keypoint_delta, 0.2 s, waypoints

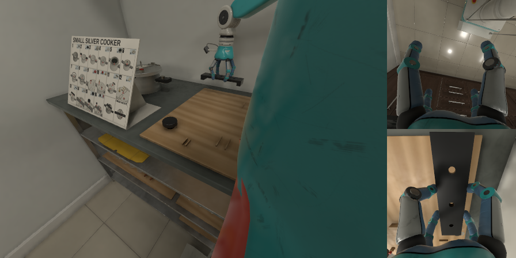R 134 183 642, 0 100 0, 97 0 25, 68, tips 0 -40 123, 41 0 123, 0 41 123, -41 0 123. L -344 141 -231, 0 100 0, 87 0 50, 126, tips 0 73 123, 73 0 123, 0 -73 123, -73 0 123. Base. Head -60 38. Camera 292, 0 62 79, 100 0 0

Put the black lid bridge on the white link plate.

R489484492515501504487500494t500516496i476500494m500477494r524500494 L500499500 E501500
